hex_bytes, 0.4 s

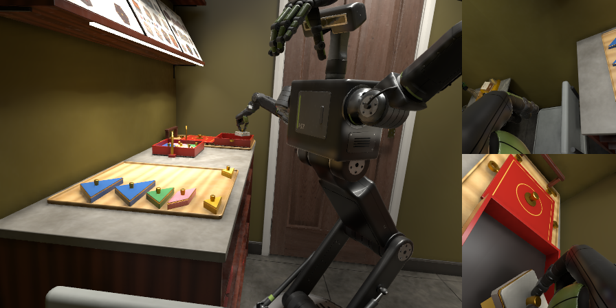R 79 238 1791, 10 97 23, -91 -1 41, 2, tips 15 34 124, 16 56 125, 6 45 63, -11 43 56, -22 41 51. L 136 -81 634, 0 100 0, 93 0 38, 96, tips 15 12 123, 21 -106 124, 4 -106 125, -13 -107 122, -28 -104 102. Base. Camera 1196, 1 22 98, 100 -4 0

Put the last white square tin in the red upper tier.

7F87E688D80B80F81AFED800800800800800800800800800800800800800800800800800800800800800000800800800800800800800800800800800800800800800800800800
